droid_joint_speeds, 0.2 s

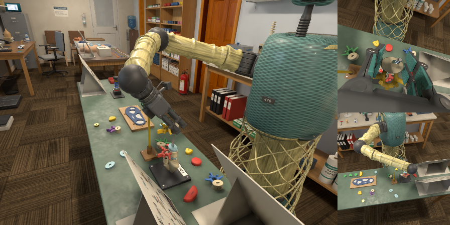R joints 107 33 70 87 141 99 -116, 695 -94 978, -63 15 -76, 23 97 0, 48. Torso joints 556. Base. Camera 1103 365 1316, -57 -70 -44, -78 62 3

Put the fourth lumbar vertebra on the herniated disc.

[-0.13, -0.02, -0.17, 0.02, -0.10, -0.21, -0.14, 0.66, 0.001, 0.000, 0.000, 0.00]
